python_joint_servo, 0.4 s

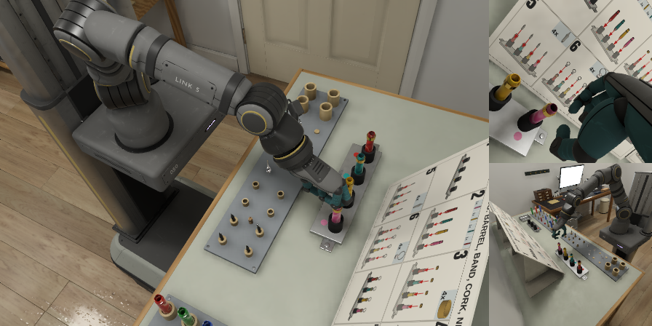R joints 49 24 52 95 -31 35 18, 572 -45 964, 0 0 -100, 100 -6 0, 10, tips 15 24 91, 15 55 91, 5 36 61. Torso joints 470. Base. Camera 731 -416 1636, -39 45 -80, 84 53 -12
arm.servo_j([0.857, 0.415, 0.906, 1.652, -0.535, 0.614, 0.306])
arm.gripper.move(0.010)
arm.move_thumb(0.015, 0.024, 0.091)
arm.move_index(0.015, 0.055, 0.091)
arm.move_middle(0.005, 0.036, 0.061)
torso.move(0.470)
base.move(0.000, 0.000, 0.000)

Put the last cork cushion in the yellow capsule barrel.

arm.servo_j([0.717, 0.106, 0.678, 1.962, -0.711, 0.663, 1.080])
arm.move_thumb(0.015, 0.023, 0.091)
arm.move_middle(0.005, 0.037, 0.062)
